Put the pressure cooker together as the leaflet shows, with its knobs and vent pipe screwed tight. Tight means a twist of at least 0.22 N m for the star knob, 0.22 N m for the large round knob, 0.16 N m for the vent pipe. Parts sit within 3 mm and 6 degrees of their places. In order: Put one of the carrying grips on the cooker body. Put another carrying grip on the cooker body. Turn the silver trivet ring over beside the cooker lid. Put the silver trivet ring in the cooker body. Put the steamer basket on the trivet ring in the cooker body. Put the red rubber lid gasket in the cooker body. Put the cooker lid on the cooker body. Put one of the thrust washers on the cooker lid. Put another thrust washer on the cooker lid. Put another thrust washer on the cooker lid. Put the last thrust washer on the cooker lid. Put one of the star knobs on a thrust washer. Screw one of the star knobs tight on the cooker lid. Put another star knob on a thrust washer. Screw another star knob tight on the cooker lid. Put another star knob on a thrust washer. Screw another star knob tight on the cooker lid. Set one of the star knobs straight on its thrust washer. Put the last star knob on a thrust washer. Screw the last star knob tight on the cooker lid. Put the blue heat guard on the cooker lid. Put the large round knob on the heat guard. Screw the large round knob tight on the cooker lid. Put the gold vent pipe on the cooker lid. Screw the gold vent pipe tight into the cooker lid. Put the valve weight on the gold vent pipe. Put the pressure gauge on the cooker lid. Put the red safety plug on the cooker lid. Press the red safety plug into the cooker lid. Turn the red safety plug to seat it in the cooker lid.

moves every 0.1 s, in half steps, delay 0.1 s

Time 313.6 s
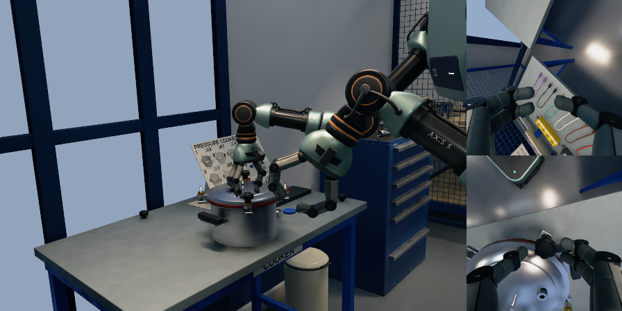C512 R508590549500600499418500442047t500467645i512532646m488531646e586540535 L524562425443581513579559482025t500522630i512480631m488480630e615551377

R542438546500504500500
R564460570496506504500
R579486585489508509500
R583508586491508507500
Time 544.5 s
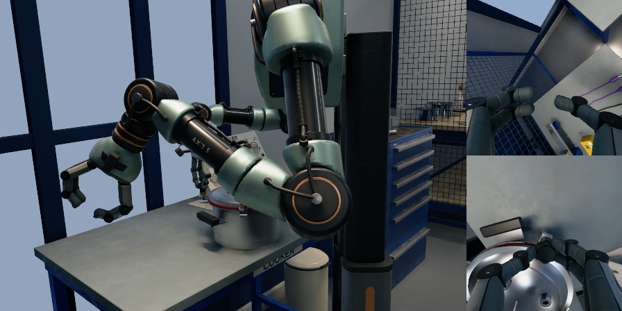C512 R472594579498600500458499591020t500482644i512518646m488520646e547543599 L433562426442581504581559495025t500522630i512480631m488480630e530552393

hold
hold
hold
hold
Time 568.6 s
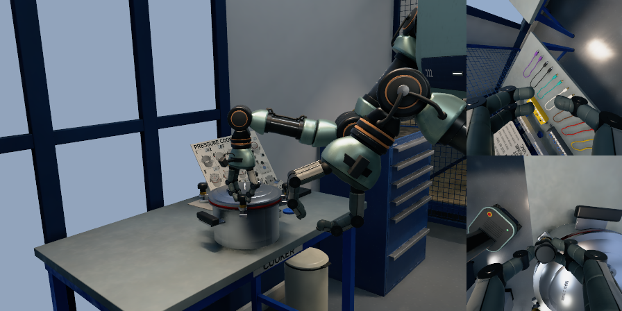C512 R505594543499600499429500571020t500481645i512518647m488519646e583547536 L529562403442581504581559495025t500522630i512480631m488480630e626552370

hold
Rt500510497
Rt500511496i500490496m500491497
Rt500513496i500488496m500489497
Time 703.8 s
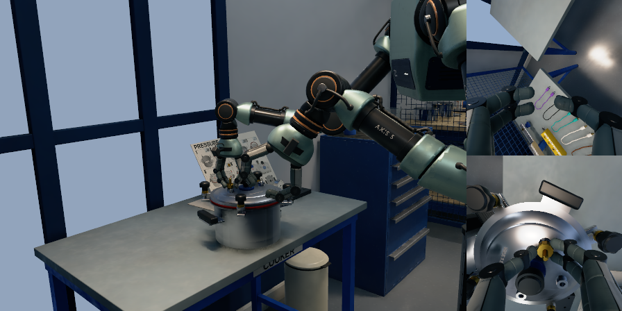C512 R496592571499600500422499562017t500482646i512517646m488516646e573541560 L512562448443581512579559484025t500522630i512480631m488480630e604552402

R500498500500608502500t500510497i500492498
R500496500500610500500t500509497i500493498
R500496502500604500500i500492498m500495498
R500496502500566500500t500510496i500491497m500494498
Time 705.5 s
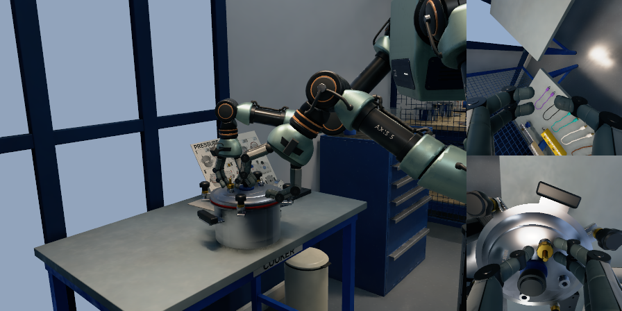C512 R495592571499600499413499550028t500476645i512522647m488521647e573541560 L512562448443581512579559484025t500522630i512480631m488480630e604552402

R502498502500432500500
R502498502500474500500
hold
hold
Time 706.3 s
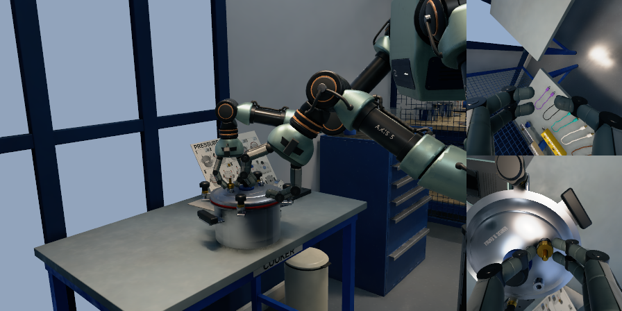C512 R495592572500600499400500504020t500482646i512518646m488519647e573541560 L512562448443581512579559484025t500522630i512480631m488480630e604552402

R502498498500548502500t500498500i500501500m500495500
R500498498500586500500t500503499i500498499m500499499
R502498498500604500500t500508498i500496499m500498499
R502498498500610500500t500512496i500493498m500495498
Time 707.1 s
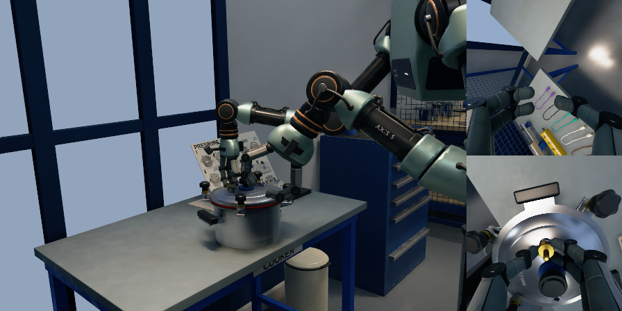C512 R496592570498600500469499595016t500484646i512518647m488516647e573541559 L512562448443581512579559484025t500522630i512480631m488480630e604552403

R500498502500566500500
R502498502500526500500
R502498502
hold
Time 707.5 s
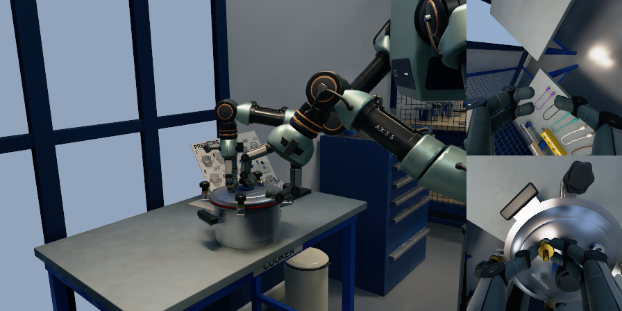C512 R495592569499600501509499600016t500483645i512517646m488516647e573541559 L512562448443581512579559484025t500522630i512480631m488480630e604552402

Rt500508497i500494498m500495498
R502498502500498500500t500503499i500498499m500498499
R502498502500488500500t500499500i500501500m500501500
R502498500500452502500t500498500i500502500m500502500
R504498500500414502500t500497500i500503500m500504500
R504498500500396500500t500496500i500505500m500505500
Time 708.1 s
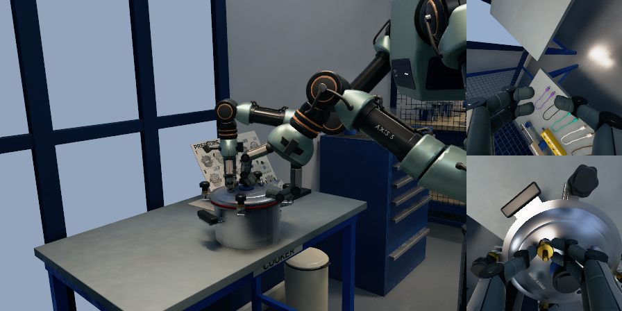C512 R495592570499600501493499600019t500481646i512518646m488517647e573541559 L512562448443581512579559484025t500522630i512480631m488480630e604552402

R504498502500390498500t500496500i500503500
R504498502500388500500
R506498503500390500500
R506498501500388500500
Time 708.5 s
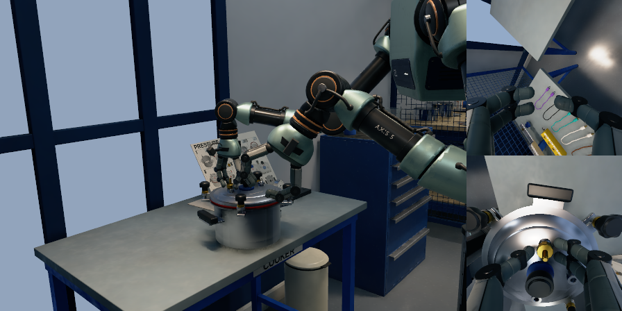C512 R495592571499600500426499567028t500477646i512522647m488522647e573541559 L512562448443581512579559484025t500522630i512480631m488480630e604552403

R504498502500394500500
R502498502500436500500
R502498502500474500500
R502498500
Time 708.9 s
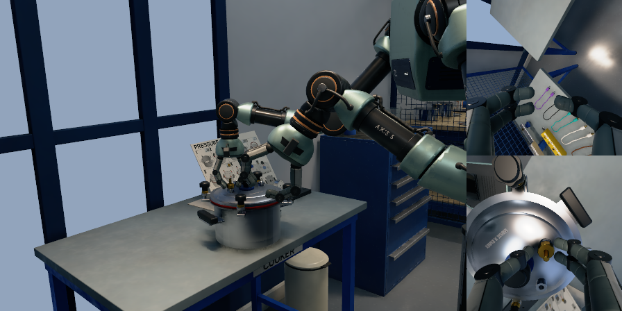C512 R496592571499600499400499505028t500476646i512522647m488522647e574542560 L512562448443581512579559484025t500522630i512480631m488480630e604552402

hold
hold
hold
R504498500500502500500t500506500i500492500m500495500
Ri500490500
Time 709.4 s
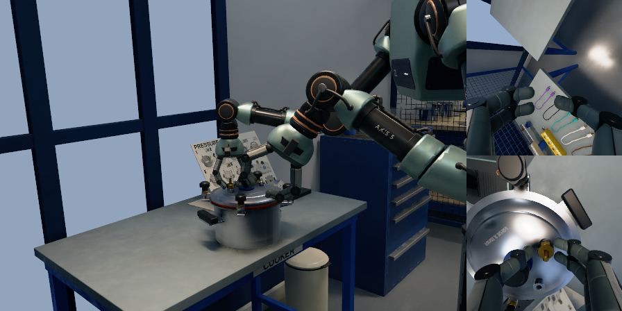C512 R496592571499600499400499503028t500477646i512522647m488522647e574542559 L512562448443581512579559484025t500522630i512480631m488480630e604552402

R502498500500504500500t500506500i500495500m500495500
R502498502500514500500t500506500i500501500m500495500
R502500500500550500500t500501500m500495500
R502500500500586500500t500504498i500495498m500498499
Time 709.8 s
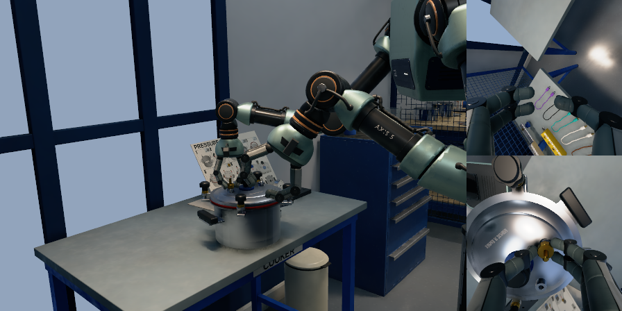C512 R496592571499600499401499512018t500482646i512518647m488517647e573542559 L512562448443581512579559484025t500522630i512480631m488480630e604552402

R500498498500604500500t500507497i500490497m500496498
R500498498500608500500t500508497
R500498498500608502500t500508497i500492498m500495498
R500496500500608502500t500509496m500495498
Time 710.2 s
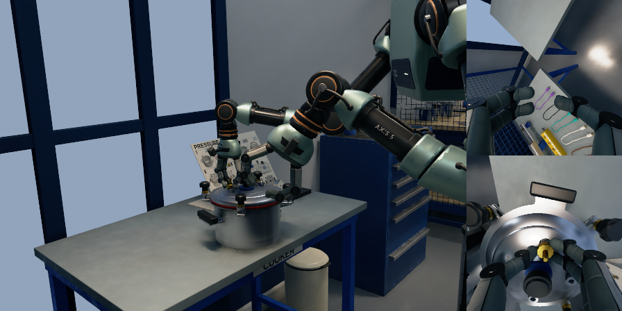C512 R496592570499600500435499576017t500482646i512516647m488516647e573541559 L512562448443581512579559484025t500522630i512480631m488480630e604552403

R500496500500610502500t500510496i500492498
R500496500500604500500t500510496i500491497m500494498
R500496500500568500500
hold
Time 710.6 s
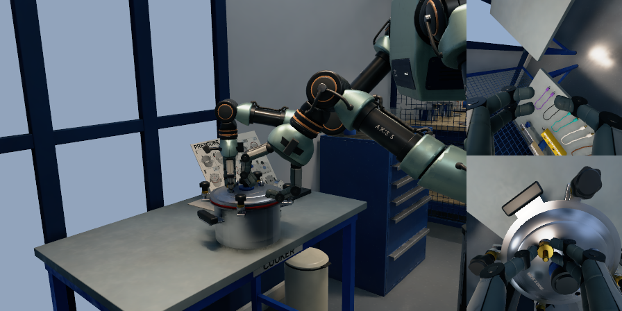C512 R495592570499600501503499600016t500483646i512516647m488516646e573541559 L512562448443581512579559484025t500522630i512480631m488480630e604552402

hold
hold
Rt500505498i500496499m500497499
R502498500500490500500t500501500i500499500m500499500
R502496500500452500500t500498500i500501500m500502500
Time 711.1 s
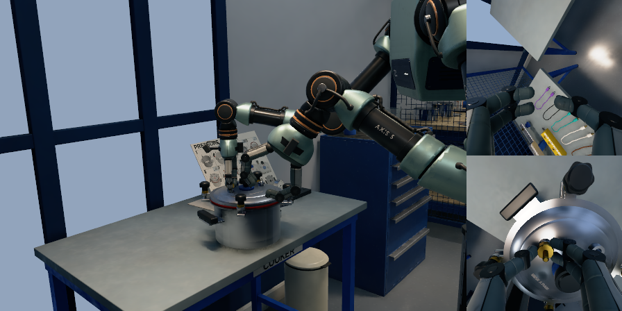C512 R495592569499600501507499600017t500482646i512516647m488517647e573541559 L512562448443581512579559484025t500522630i512480631m488480630e604552402

R504496500500414500500t500497500i500503500m500503500
R504498502500394500500t500496500i500504500m500504500
R506500503500390500500t500496500i500505500m500504500
R506500503500388500500
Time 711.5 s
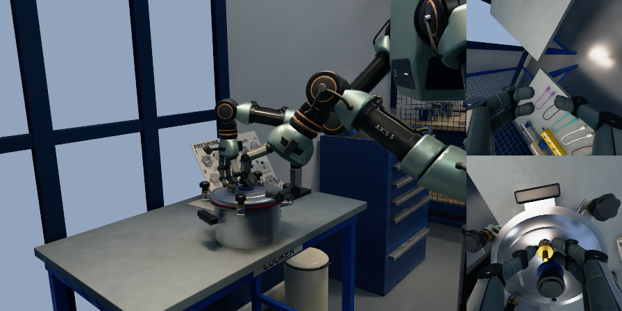C512 R495591570499600500448499586024t500479646i512520647m488520647e573541559 L512562448443581512579559484025t500522630i512480631m488480630e604552402

R506498503500390500500
R504498502500388500500
R504498502500396500500
R504500502500434500500
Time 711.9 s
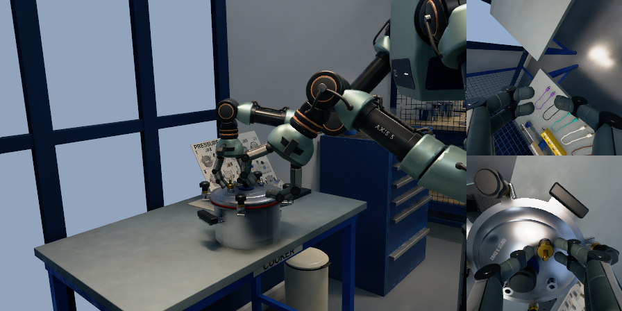C512 R496592571499600499402499522029t500477646i512523647m488522647e573542559 L512562448443581512579559484025t500522630i512480631m488480630e604552402

R504498500500476500500
R502498500
hold
hold
R502498500500502500500t500505500i500494500m500495500
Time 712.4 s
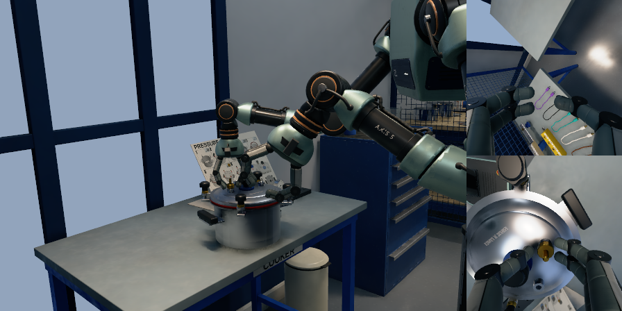C512 R496592571499600499400499503029t500477646i512523647m488522647e574542559 L512562448443581512579559484025t500522630i512480631m488480630e604552402

Rt500506500
R502498500500506500500t500506500i500493500m500494500
R502498502500514500500t500506500i500493500m500494500
R502498500500548500500t500501499i500498499m500494499
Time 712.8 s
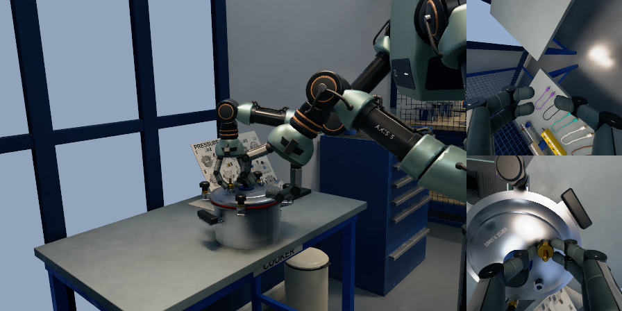C512 R495592571499600499400499505019t500481646i512518647m488518647e573542559 L512562448443581512579559484025t500522630i512480631m488480630e604552402

R504498500500586500500t500505498i500496498m500497499
R502498500500606500500t500509496i500494497m500496498
R502498500500610500500t500510496i500493497m500494497
R502496500500610502500t500511496i500492497
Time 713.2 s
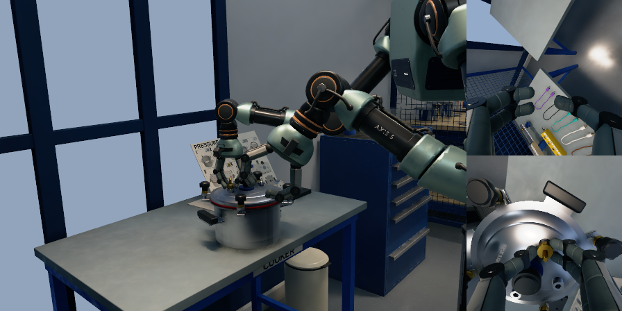C512 R496592571499600500416499554017t500482646i512516647m488516647e573541559 L512562448443581512579559484025t500522630i512480631m488480630e604552402

R502496500500608502500m500493497
R502496500500610500500
R502496500500602500500
R502496500500566500500
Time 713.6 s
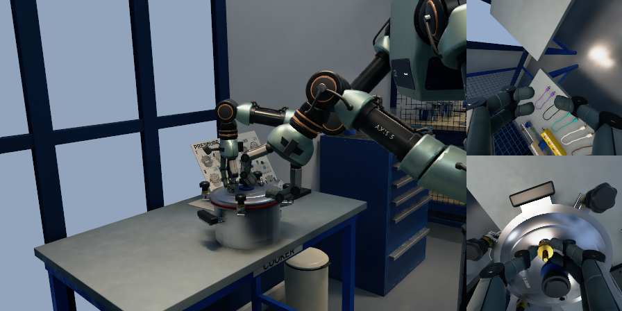C512 R495592570499600501479499598016t500483645i512516647m488516646e573541559 L512562448443581512579559484025t500522630i512480631m488480630e604552402

hold
hold
hold
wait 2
R502494498
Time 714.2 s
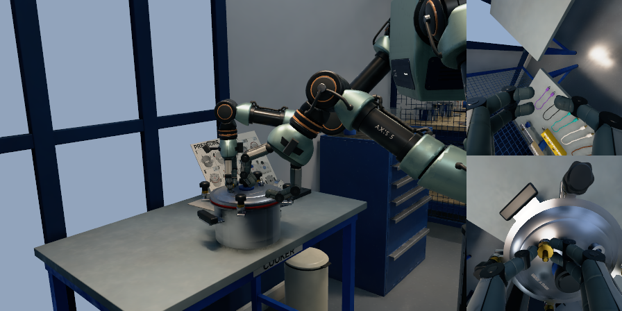C512 R495592570499600501508499600016t500483645i512516647m488516646e573541559 L512562448443581512579559484025t500522630i512480631m488480630e604552402

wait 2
R502494500500498502500t500507497i500494498m500495498
R502494500500490502500t500503499i500498499m500498499
R504494502500452500500t500499500i500501500m500501500
R504494502500414500500t500498500i500502500m500502500
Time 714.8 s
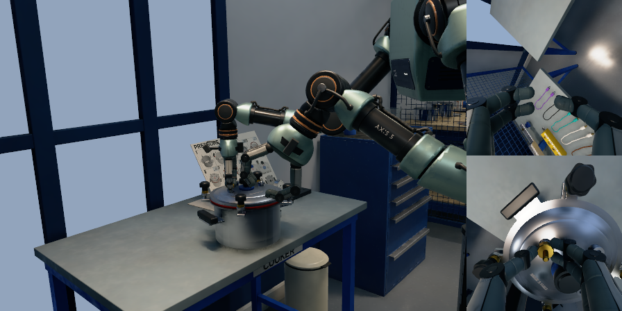C512 R495592569499600501501499600017t500482646i512517647m488517646e573541559 L512562448443581512579559484025t500522630i512480631m488480630e604552402

R504496502500396500500t500497500i500503500m500503500
R506500503500388500500t500496500i500504500m500504500
R506500503500390500500i500504500m500504500
R504500502500388500500
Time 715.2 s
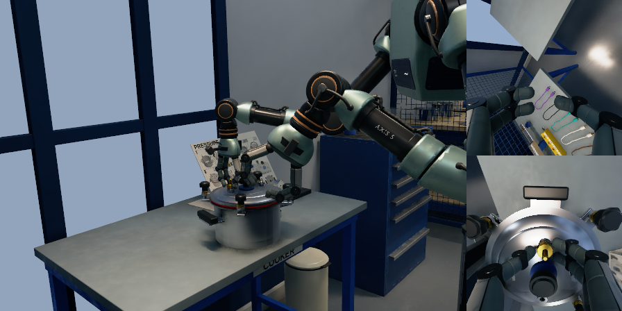C512 R495591570498600500432499573025t500478646i512520647m488520647e573541559 L512562448443581512579559484025t500522630i512480631m488480630e604552402

R504498502500390500500m500501500
R504498502500396500500
R502498500500434500500
R502498500500474500500
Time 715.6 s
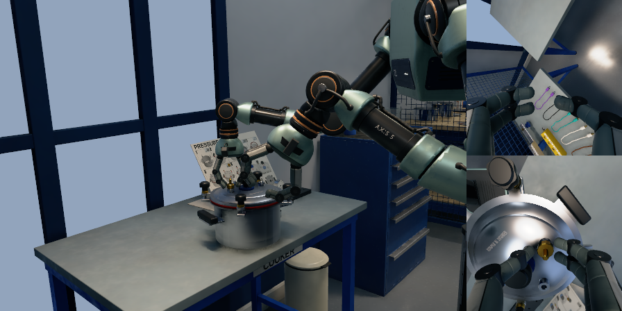C512 R496591571499600499400499508028t500477646i512522647m488522647e573542560 L512562448443581512579559484025t500522630i512480631m488480630e604552402

hold
hold
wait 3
R502500500
hold
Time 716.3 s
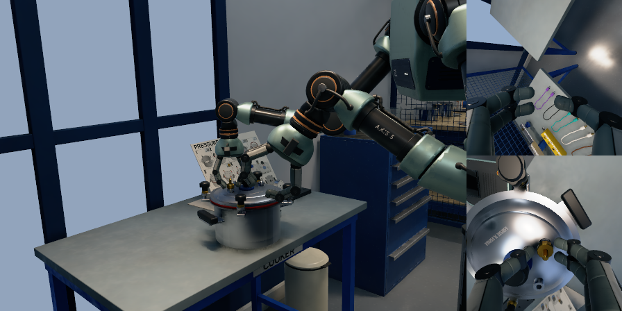C512 R495591571499600499400499503028t500477646i512522647m488522647e573541560 L512562448443581512579559484025t500522630i512480631m488480630e604552402

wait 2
Rt500506500i500494500m500492500
R504500502500502500500m500490500
R504500500500504500500t500506500i500494500m500495500
R502498500500514500500t500501500i500494500m500499500
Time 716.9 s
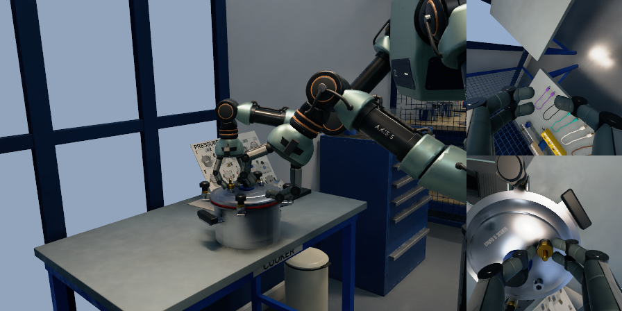C512 R495592571499600499400499504020t500481646i512518647m488517647e573541560 L512562448443581512579559484025t500522630i512480631m488480630e604552402

R502498498500550500500t500504499i500497499m500497499
R502500498500586500500t500508497i500495498m500494498
R502500500500604500500m500493498
R502498500500610500500t500509497i500495498m500492498
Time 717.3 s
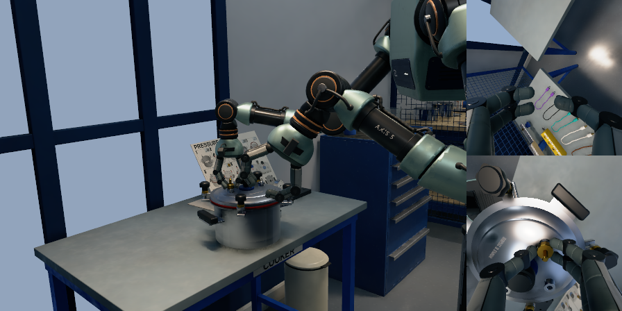C512 R495592571499600499407499536017t500482646i512516647m488516647e573541559 L512562448443581512579559484025t500522630i512480631m488480630e604552402

R502498500500608500500t500509497i500494498
R502498500500608500500t500510496i500493497m500491497
R502498500500610502500t500508497i500495498m500493497
R502498500500604502500t500509497i500494498m500492497
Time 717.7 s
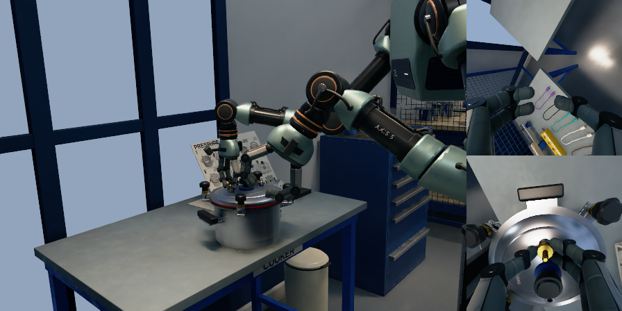C512 R495592570499600500460500592016t500482646i512516647m488516647e573541560 L512562448443581512579559484025t500522630i512480631m488480630e604552402

R502498500500566500500t500510496i500493498
Rt500508497i500495498m500493498
hold
hold
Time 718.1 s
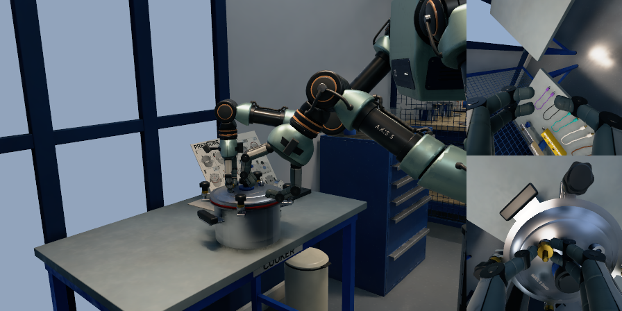C512 R495592570499600501508499600016t500483646i512516647m488516647e573541560 L512562448443581512579559484025t500522630i512480631m488480630e604552402

R504498502500498500500t500504499i500497499m500496499
R504498502500488500500t500499500i500499500m500499500
R504498500500452500500t500499500i500501500m500501500
R504498500500414500500t500498500i500503500m500503500
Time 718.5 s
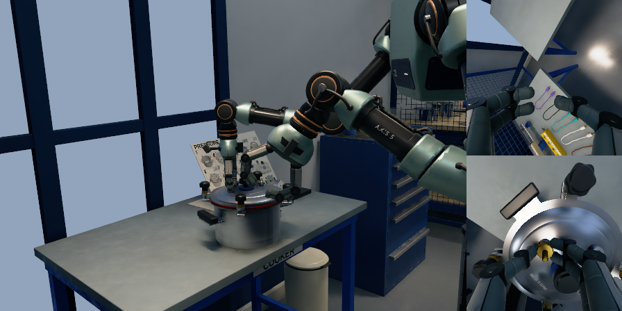C512 R495592570499600501501499600018t500481646i512517647m488516647e573541560 L512562448443581512579559484025t500522630i512480631m488480630e604552402

R504498500500396502500t500497500i500504500m500505500
R504498500500390502500t500495500i500505500m500506500
R504498500500390500500t500497500m500504500
R502496502500390500500i500502500
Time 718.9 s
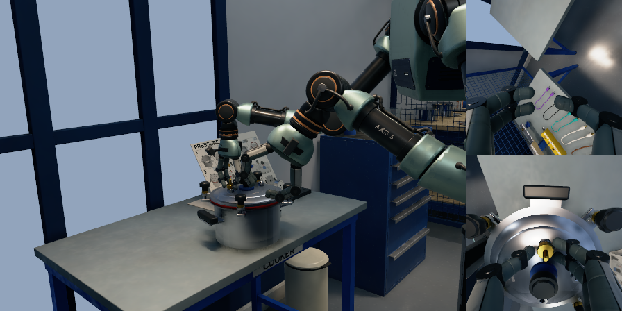C512 R496592570498600500433499574027t500477646i512521647m488521647e573542559 L512562448443581512579559484025t500522630i512480631m488480630e604552402

R502498502500388500500
R504498504500396500500
R504498502500432500500
hold
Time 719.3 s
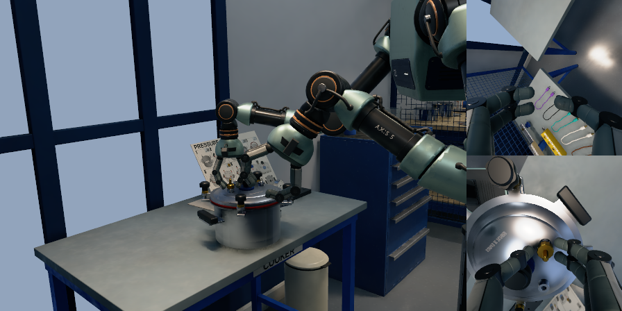C512 R495592571499600499400499508029t500476646i512522647m488522647e573542560 L512562448443581512579559484025t500522630i512480631m488480630e604552402

hold
hold
Rt500507500i500494500m500494500
R502498502500502500500
R504500502500506500500t500507499i500494499m500494499
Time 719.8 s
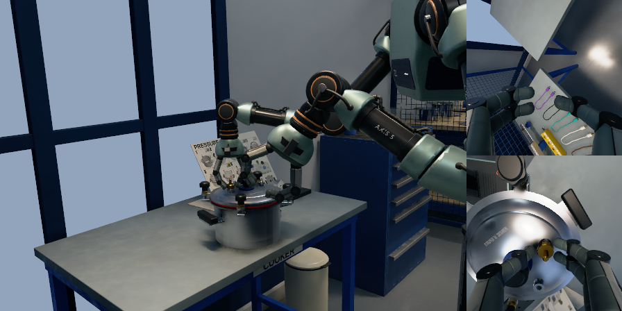C512 R495592571499600499400499503023t500480646i512520647m488520647e574542560 L512562448443581512579559484025t500522630i512480631m488480630e604552402

R504500500500514500500t500502499i500494499m500494499
R502498500500548500500t500504498i500497499m500497499
R502498500500586500500t500507497i500495498m500495498
R502498498500604500500t500512496i500493497m500493497
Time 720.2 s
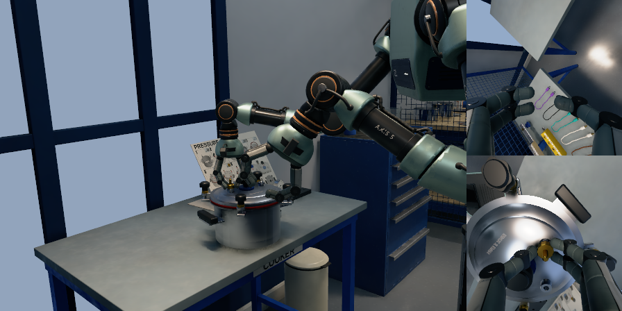C512 R496592571499600499404499528017t500482646i512517647m488516647e573541560 L512562448443581512579559484025t500522630i512480631m488480630e604552402

R502498498500608500500
R502496500500608500500i500493498
R500496500500610500500m500493498
R500498502500608500500
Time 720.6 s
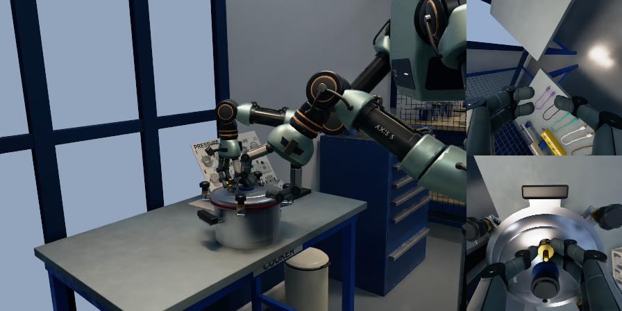C512 R496592570499600500451500587016t500483646i512517647m488516646e573541559 L512562448443581512579559484025t500522630i512480631m488480630e604552402

R500498502500604502500
R500496502502566502500
R502498502500526500500
hold
